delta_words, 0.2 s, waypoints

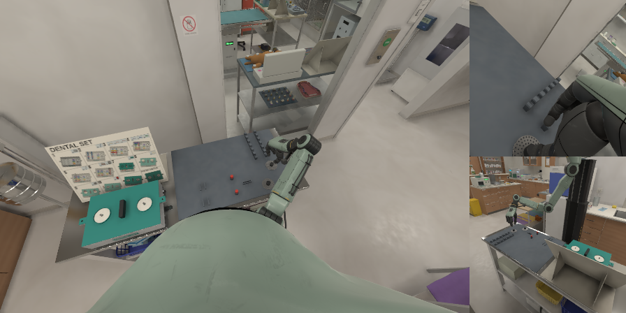R 198 748 517, -3 100 2, -53 -4 85, 19, tips 19 30 149, 20 82 150, 8 52 90, -13 48 80. Base. Camera 1699, 0 82 57, 100 0 0

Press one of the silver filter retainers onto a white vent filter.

R right 10 down 36 away 4 tipright 1 close 1t500500500i500500500m500500499r500500499
